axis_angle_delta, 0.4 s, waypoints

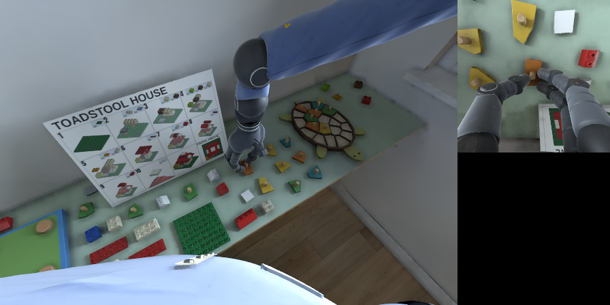R 498 46 31, -1 0 -100, -65 76 0, 13, tips 0 -18 177, 15 17 178, -15 17 178. Base. Camera 127 13 611, 56 13 -82, 22 -97 0

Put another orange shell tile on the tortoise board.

rotation: 0.36 0.33 -0.87 0.5; gripper: 1.8; thumb: 0.0 -0.3 0.0; index: 0.0 0.3 0.0; middle: 0.0 0.3 0.0
